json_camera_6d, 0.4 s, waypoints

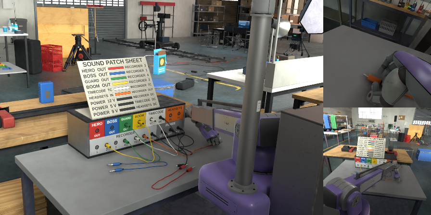R 303 208 1999, 28 83 48, 57 25 -78, 8, tips 17 28 104, 18 67 105, 6 37 87, -9 32 79, -18 32 70. Base. Camera 751, 4 -96 -28
{"arm": {"position": [0.303, 0.208, 1.999], "rotation": [0.770, -0.492, 0.405, 0.572, 0.253, -0.780], "gripper": 0.008, "thumb": [0.017, 0.028, 0.104], "index": [0.018, 0.067, 0.105], "middle": [0.006, 0.037, 0.087], "ring": [-0.009, 0.032, 0.079], "little": [-0.018, 0.032, 0.070]}, "base": [0.000, 0.000, 0.000]}

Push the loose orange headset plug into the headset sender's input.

{"arm": {"position": [0.303, 0.217, 2.002], "rotation": [0.769, -0.492, 0.408, 0.575, 0.253, -0.778], "gripper": 0.008, "thumb": [0.017, 0.028, 0.104], "index": [0.017, 0.068, 0.105], "middle": [0.006, 0.036, 0.087], "ring": [-0.008, 0.031, 0.078], "little": [-0.018, 0.032, 0.070]}, "base": [0.000, 0.000, 0.000]}
